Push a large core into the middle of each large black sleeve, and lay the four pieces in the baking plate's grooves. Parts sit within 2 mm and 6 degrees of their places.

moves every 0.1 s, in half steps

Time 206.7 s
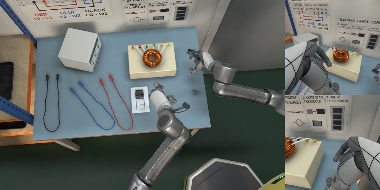C573 R554822393442581504508501600027t515521622i516581623m507547580r489543571e660807332 L521790343534581548575509434028t515480622i517419624m507453580r489457571e484779225

R560534601501522502500e513492510 L521516487500438496500
R553546590502520499500e507496506 L519530490498438496500
R546552578502518499500e499498503 L519546490497436497500
R536546561503514501500 L519566490494436496500
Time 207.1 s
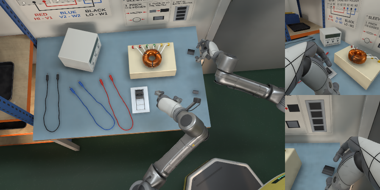C573 R564832412443581511520501598027t515521622i516581623m507547580r489543571e663805334 L523797342513580558596505472028t515480622i517419624m507453580r489457571e495791235

R527536543503510501500 L519586490492438497500
R515522520 L518608490491444495500
R504506505 L517620493491452495500e579554523
L513618495490460498500e565542516
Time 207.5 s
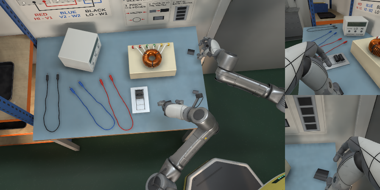C573 R567836417443581514523500597027t515521622i516581623m507547580r489543571e663806333 L526819340494583555600501509028t515480622i517419624m507453580r489457571e512804242

L508606494491468499500e557534511
L507586495493476499500e546528507
L507564495495484498500e533518506
L502534495497492499500
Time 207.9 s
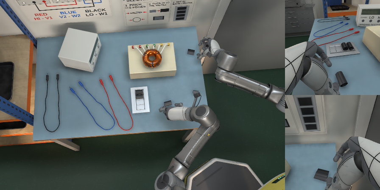C573 R567836417443581514524500597027t515521622i516581623m507547580r489543571e662806333 L527836340487586550597500525028t515480622i517419624m507453580r489457571e522809243

hold
hold
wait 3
R498498496
L498498496
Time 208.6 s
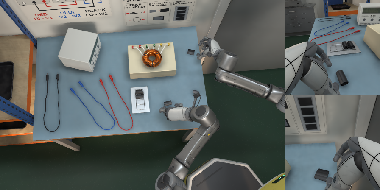C573 R567836416443581514523500597027t515521622i516581623m507547580r489543571e662806333 L527837339487586550597500525028t515480622i517419624m507453580r489457571e522810243

R498498496
hold
L499498498
hold
L497502508500498500500
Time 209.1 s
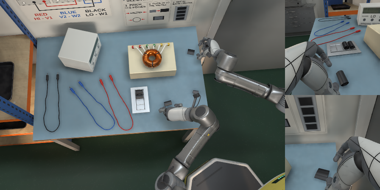C573 R567836416443581514523500597027t515521622i516581623m507547580r489543571e662806333 L526837339487586550597500525028t515480622i517419624m507453580r489457571e522810243

L492510523500496500500
L491518530500496500500
R499498498 L492526527500496500500
L494528518
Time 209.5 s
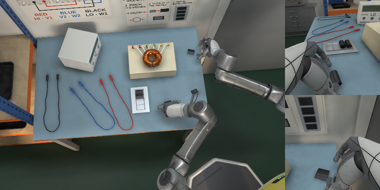C573 R567836416443581514523500597027t515521622i516581623m507547580r489543571e662806333 L525840344486586549596501527028t515480622i517419624m507453580r489457571e525809247

L498524505
L502516499502500499500
L501506497
hold
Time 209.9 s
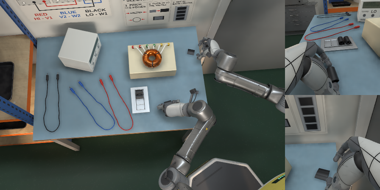C573 R567836416443581514523500597027t515521622i516581623m507547580r489543571e662806333 L524845346485586549596500528028t515480622i517419624m507453580r489457571e526810247

hold
Lt500497500i500504500
L499500498t501495500i501505500
Li501505500
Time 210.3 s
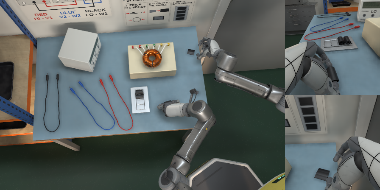C573 R567836416443581514523500597027t515521622i516581623m507547580r489543571e662806333 L524845346485586549596500528023t515477622i517423624m507453580r489457571e526810247

Lt501496500i501505500
Lt500496500i500504500
Lt501496500
Lt500498500i500503499m500500499
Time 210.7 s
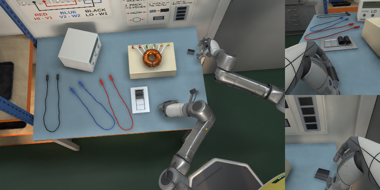C573 R567836416443581514523500597027t515521622i516581623m507547580r489543571e662806333 L524845346485586549596500528017t516473622i517426624m507453580r489457571e526810247

Lt500496499i501506498m500500497r500500497
Lt500495498i501507497m500500496
Lt500495499i501505498m500500496r500500497
Lt500499501i500499501m500500503r500500503
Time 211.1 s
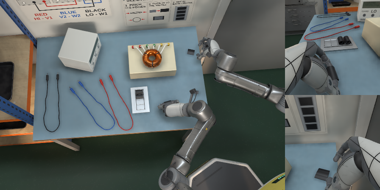C573 R567836416443581514523500597027t515521622i516581623m507547580r489543571e662806333 L524845346485586549596500528015t516472622i518429623m507453576r489457568e526810247

Lt500500501
L497482497499500498500t500497499i500503499m500500502r500500501e490490507
L488456497496502495500t500499500i500499500m500500501r500500501e478482509
L465440495490506491500t500499500i500499500e464472508
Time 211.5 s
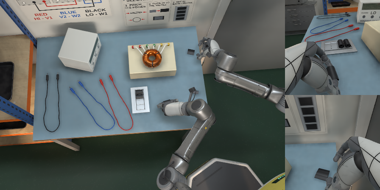C573 R567836416443581514523500597027t515521622i516581623m507547580r489543571e662806333 L523839346488587548596499527015t516472622i518428624m507453580r489457571e524808248

L432442492480510484500r500500501e447464503
L406454492482514484500e433460491
L394472490491516489500e431466475
L399492488502516499500e439476458
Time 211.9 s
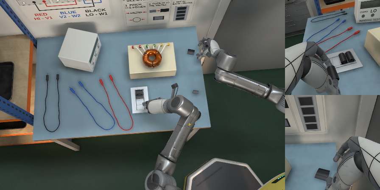C573 R567836416443581514523500597027t515521622i516581623m507547580r489543571e662806333 L507832345499592540598492519015t516471622i518427624m507453580r489457571e512801245

L411512490513514510500e453490446
L431522490519512514500e469500446
L449524491519510514500e481506454
L469518494513506510500e490506472
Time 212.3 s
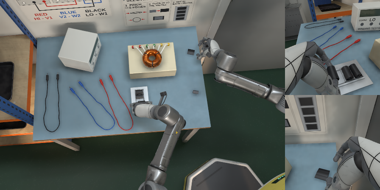C573 R567836416443581514523500597027t515521622i516581623m507547580r489543571e662806333 L490836344496587549600499509015t516471622i518427624m507453580r489457571e504800235

hold
hold
L504500498503500501500
hold
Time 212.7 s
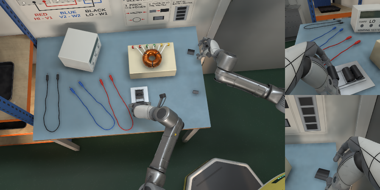C573 R567836416443581514523500597027t515521622i516581623m507547580r489543571e662806333 L490837343496586551600500509015t516471622i518427624m507453580r489457571e503801233

hold
hold
L500502511
L500508522500502500500
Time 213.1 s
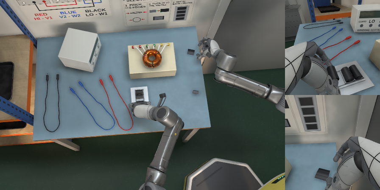C573 R567836416443581514523500597027t515521622i516581623m507547580r489543571e662806333 L489837344496586551600500509015t516471622i518427624m507453580r489457571e504801233

L501516523
L500522515
L500520506500500500500
L500516500
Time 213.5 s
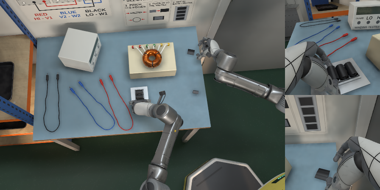C573 R567836416443581514523500597027t515521622i516581623m507547580r489543571e662806333 L490842348496586551600500508015t516471622i518427624m507453580r489457571e506801237

L501510497
hold
hold
L499500498t500501500i500501500
Lt500503500i500499500
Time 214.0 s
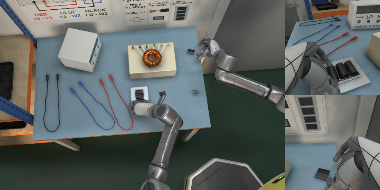C573 R567836416443581514523500597027t515521622i516581623m507547580r489543571e662806333 L490843348496586551600500508014t516470622i518427624m507453580r489457571e507802236

L499498498t499507500i499495499
L499496498t498512501i499492500
L501494497t498512501
Lt498510500
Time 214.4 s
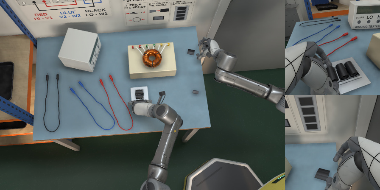C573 R567836416443581514523500597027t515521622i516581623m507547580r489543571e662806333 L489843348496586551600500508027t515480622i517420624m507453580r489457571e506802236

L501494497t499505500
L501488497t500498500
L500474489t501496500e488490498
L500464480t501496500e483490490
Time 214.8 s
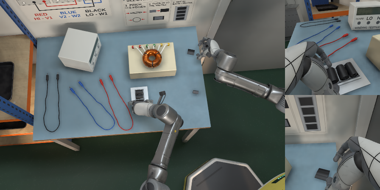C573 R567836416443581514523500597027t515521622i516581623m507547580r489543571e662806333 L490841348496586551600500508031t514483622i517419624m507453580r489457571e505801236

L502466469500498500500e483494481
L502476462
L502486473
hold
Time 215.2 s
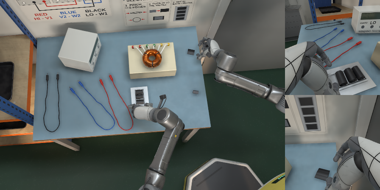C573 R567836416443581514523500597027t515521622i516581623m507547580r489543571e662806333 L490835341496586551600500509028t515480622i517419624m507453580r489457571e502801231

hold
hold
hold
hold
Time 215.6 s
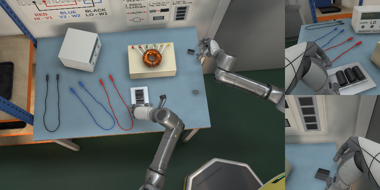C573 R567836416443581514523500597027t515521622i516581623m507547580r489543571e662806333 L490835342496586551600500509028t515480622i517419624m507453580r489457571e502801231

L513470505497512497500t500498500i500504500
L529438512491526495500t501496500i501505500
L542412517486540493500i501505500e463450520
L552406521484550492500t500497500i500504500e459438526
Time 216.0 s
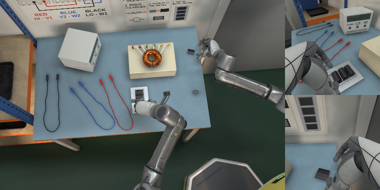C573 R567836416443581514523500597027t515521622i516581623m507547580r489543571e662806333 L495825344506589546600497492022t515477622i517424624m507453580r489457571e498795233

L558412523485556489500t501496500i500502500e462438527
L562426524488558488500t500499500i500502499e469444524
L565444525493560488500t500495499i501506498m500500498r500500498
L565458525496560486500t500498500i500499500m499500500r499500500
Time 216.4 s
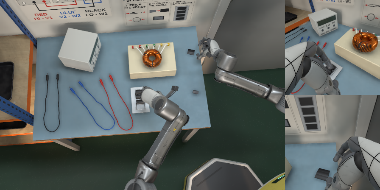C573 R567836416443581514523500597027t515521622i516581623m507547580r489543571e662806333 L509810348528591531588488454018t516474622i518427623m507453580r489457571e492784238

L568474523500560485500t500499500i500498501r500500501
L568486523503560486500m500500501r500500501
L569502525505560487500
L569514525507560486500
